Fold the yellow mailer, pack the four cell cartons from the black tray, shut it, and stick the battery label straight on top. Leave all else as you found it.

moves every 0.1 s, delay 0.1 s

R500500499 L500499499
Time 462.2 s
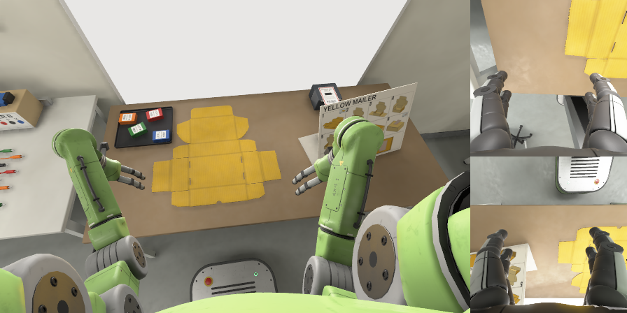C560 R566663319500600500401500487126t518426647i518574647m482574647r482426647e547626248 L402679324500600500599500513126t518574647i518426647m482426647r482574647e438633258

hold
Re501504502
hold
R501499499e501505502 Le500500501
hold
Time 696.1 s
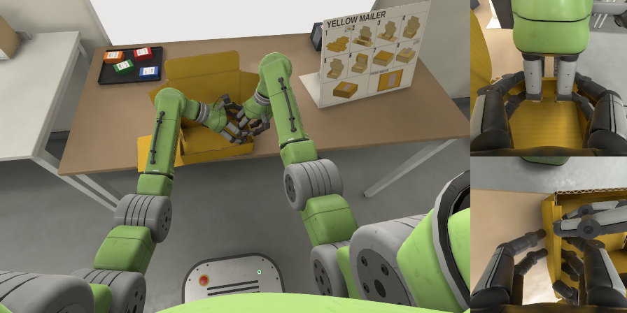C560 R512660368478597496404478483014t519488644i518518645m482519646r482490644e539609295 L507652367580558515519500402070t519543647i518457647m482457647r482543647e452620281

Rt500491501i500509501m500508500r500490502 Li500499500
Rt500495501m500507500r500493501
Rt500497501i500501501m500501501r500496501
Ri500497501m500497501r500497501
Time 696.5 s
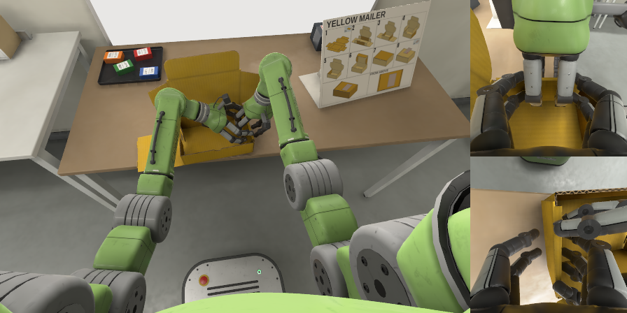C560 R512660368478597496404478483034t519478646i518527646m482529646r482479646e539609295 L507652367580558515519500402070t518543647i518457647m482457646r482543647e452620281

Rt500499500i500496500m500495500
Rm500496500 Li500500499
hold
Ri500499500
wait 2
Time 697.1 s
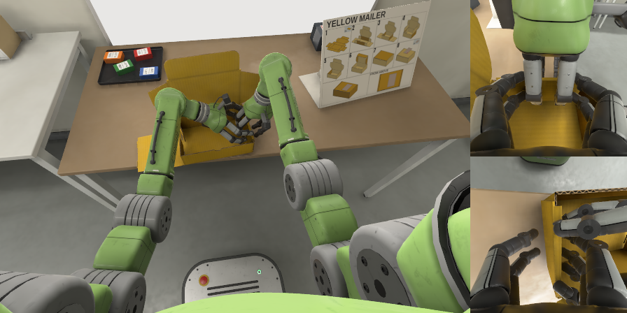C560 R512660368478597496404478483031t519477646i518523646m482524647r482477647e539609295 L507652367580558515519500402070t518543647i518457646m482457646r482543647e452620281

Rm500498500 Lt496496500
Li500500501
R500501501
hold
Rm500499499
R500500500
Lm500500501
Rm500498499 L499514497
L499511497
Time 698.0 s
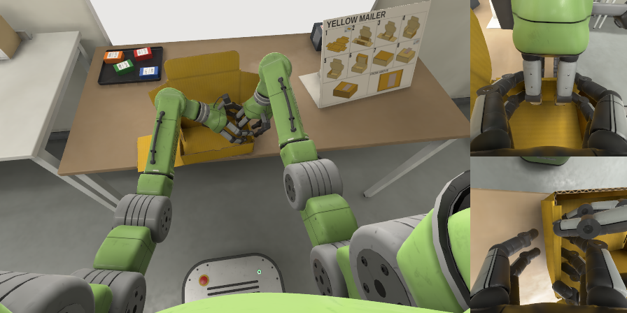C560 R512660368478597496404478483031t519477646i518523646m482523646r482477647e539609295 L507652367580558515519500402070t518543646i518457647m482457647r482543647e452620281

Rm500499500 L499508497
L498506497t497497500
L498504498i500501500
L498501498m500500499
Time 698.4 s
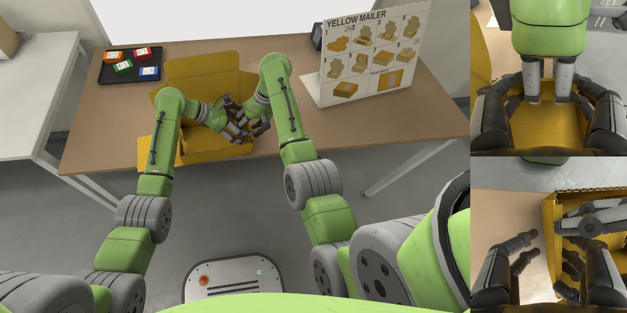C560 R512660367478597496404477483031t519477646i518523646m482523646r482477647e539609295 L507652366579559515519500402070t518542647i518456647m482457647r482543647e452620280

L497498498
Rm500498500 L497495499
L497493499t499499500
L498491498
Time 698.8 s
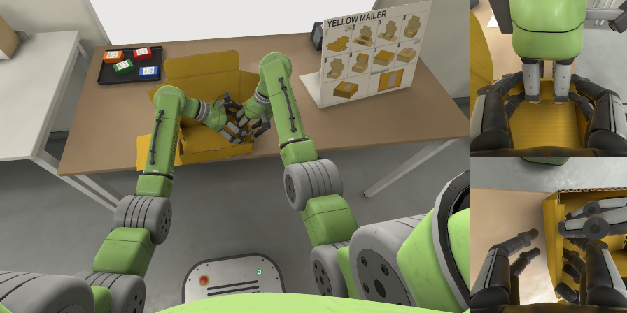C560 R512660367478597496404477483031t519477646i518523647m482524647r482477647e539609294 L506650366578560516519501402067t516540647i518457647m482457646r482543647e452620279

L499492498t502502500
Lt503502500
Rm500498500 Lt503502500
hold
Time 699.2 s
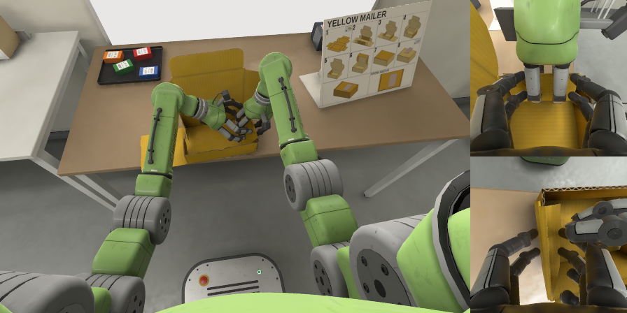C560 R512660367478597496404477483031t519477646i518523647m482523647r482477647e539609294 L506648365578560516518502402069t519542647i518457647m482457646r482543647e452619279

hold
R500498499t500505500i500495500m500499500r500505500 Lt500501500
R501497499
R501497499t500499500i500495500r500506500
Rt500502499i500495498m500494498r500504498
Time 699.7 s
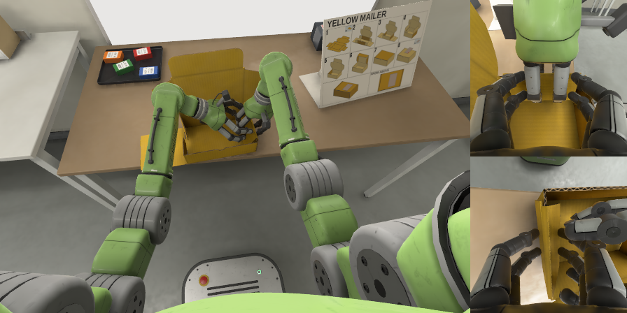C560 R512659367478597496404477483027t519479647i518522647m482523647r482480647e539608294 L506648365578560516518502402069t519543647i518457647m482457646r482543647e452619279

Rt500506498i500491497m500489497r500508497
Rt500510497i500486495m500485495r500514494
Ri500488496m500487496r500513495
hold
